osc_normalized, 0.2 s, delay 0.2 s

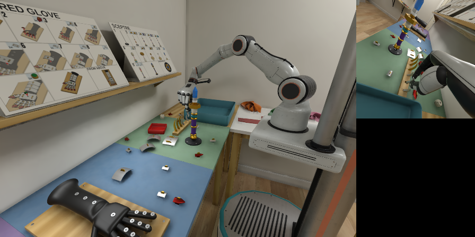R 666 -48 893, -3 13 -99, -7 99 13, 0, tips 22 51 176, 24 80 177, 9 64 89, -15 61 79, -31 60 72. Base. Camera 46 914 1281, 55 -75 -37, -81 -59 0

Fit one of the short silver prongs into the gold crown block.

[0.016, -0.005, -0.038, -0.024, 0.006, 0.025, 1.00, 0.000, 0.000, 0.000, 0.000, 0.000, 0.000, 0.000, 0.000, 0.000, 0.000, 0.000, 0.000, 0.000, 0.000, 0.000, 0.000, 0.000, 0.000]
